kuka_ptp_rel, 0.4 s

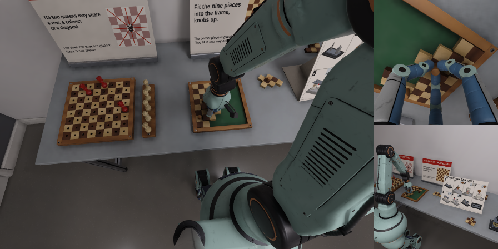R joints -13 11 135 -6 25 -71, 310 76 42, 1 0 -100, 2 100 0, 10, tips 0 -12 146, 10 6 146, -14 7 146. Torso joints 255. Base. Head -5 69. Camera 29 205 627, 36 -3 -93, -9 -100 0

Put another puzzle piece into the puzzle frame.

PTP_REL {A1 -0.28, A2 0.69, A3 0.21, A4 -0.30, A5 -0.89, A6 0.59}
GRIP(0.0)
SET_thumb({thumb_x -1.0, thumb_y -0.2, thumb_z 0.1})
SET_index({index_x 1.2, index_y 0.1, index_z 1.1})
SET_middle({middle_x 1.0, middle_y 0.3, middle_z 0.1})
